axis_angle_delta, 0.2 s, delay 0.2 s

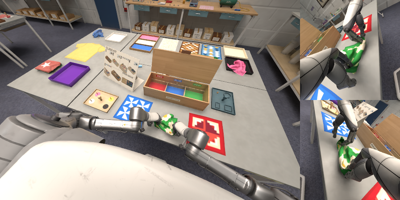R 391 -66 31, 0 0 -100, 71 70 0, 0, tips 17 40 136, 24 54 136, 7 54 137, -12 51 131. L 400 95 31, 0 0 -100, -64 77 0, 40, tips 14 -23 134, 25 -79 136, 7 -79 135, -11 -79 131. Base. Head 20 54. Camera 122 25 744, 54 20 -82, 34 -94 0

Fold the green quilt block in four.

right position: 0.0 0.0 0.0; thumb: 0.3 2.4 -0.9; index: -0.3 -1.1 -0.5; middle: -0.1 -0.9 -0.4; ring: 0.0 0.0 0.0
left position: 0.3 1.4 2.6; rotation: 0.00 0.02 -1.00 2.8; gripper: 5.9; thumb: -0.1 0.9 0.0; index: 0.0 -1.0 0.0; middle: 0.0 -1.0 0.0; ring: 0.0 -1.0 0.0
base: 0.0 0.0 0.0
